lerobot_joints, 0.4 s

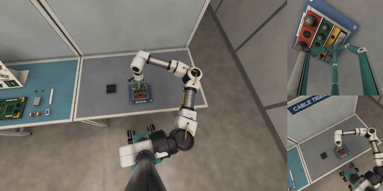R joints 96 35 -87 94 -89 93 -114, 532 -79 73, 1 0 -100, 99 -13 1, 8, tips 0 -10 199, 9 5 199, -10 5 199. Torso joints 305. Base. Camera 92 -20 945, 36 -8 -93, -23 -97 0
{"j1.pos": 95.8, "j2.pos": 35.3, "j3.pos": -87.5, "j4.pos": 94.3, "j5.pos": -88.9, "j6.pos": 93.1, "j7.pos": -113.7, "grip.pos": 5, "thumb_x.pos": 0.0, "thumb_y.pos": -10.2, "thumb_z.pos": 199.3, "index_x.pos": 9.3, "index_y.pos": 4.8, "index_z.pos": 199.1, "middle_x.pos": -9.8, "middle_y.pos": 5.2, "middle_z.pos": 199.1, "t1.pos": 304.9, "forward.pos": 0.0, "left.pos": 0.0, "turn_left.pos": 0.0}

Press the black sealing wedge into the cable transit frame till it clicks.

{"j1.pos": 95.1, "j2.pos": 35.2, "j3.pos": -87.9, "j4.pos": 94.1, "j5.pos": -89.1, "j6.pos": 92.6, "j7.pos": -113.9, "grip.pos": 4, "thumb_x.pos": 0.0, "thumb_y.pos": -11.5, "thumb_z.pos": 199.1, "index_x.pos": 4.0, "index_y.pos": 2.6, "index_z.pos": 199.6, "middle_x.pos": -10.1, "middle_y.pos": 5.2, "middle_z.pos": 199.4, "t1.pos": 304.2, "forward.pos": -0.1, "left.pos": 0.1, "turn_left.pos": 0.0}
